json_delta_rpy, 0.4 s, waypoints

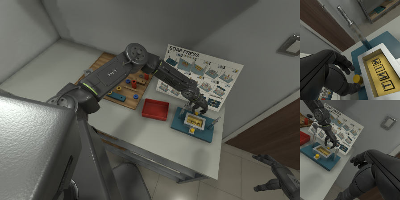R 542 -189 250, -10 26 -96, 72 68 12, 81, tips 13 -10 103, 18 89 104, 3 90 105, -11 90 102, -24 88 86. L 630 136 68, -1 -1 -100, -82 57 1, 28, tips 12 -19 105, 20 -60 106, 5 -60 106, -8 -35 50, -18 -34 46. Base. Camera 187 -57 753, 29 47 -83, 88 -47 4

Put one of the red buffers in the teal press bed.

{"right": {"position": {"x": 0.1, "y": -0.1, "z": -0.1}, "thumb": {"thumb_x": -0.1, "thumb_y": 0.1, "thumb_z": 0.0}}, "left": {"position": {"x": -0.2, "y": 1.2, "z": 1.7}, "rotation": {"roll": 0.0, "pitch": 0.1, "yaw": 0.0}, "grip": 0.36, "thumb": {"thumb_x": 0.1, "thumb_y": 0.2, "thumb_z": 0.0}, "index": {"index_x": -0.1, "index_y": -0.2, "index_z": 0.0}, "middle": {"middle_x": 1.0, "middle_y": 0.1, "middle_z": 0.0}, "ring": {"ring_x": 0.0, "ring_y": 0.4, "ring_z": 4.4}, "little": {"little_x": 1.0, "little_y": 0.3, "little_z": 3.3}}, "base": {"forward": 0.1, "left": -0.2, "turn_left": 0.0}}
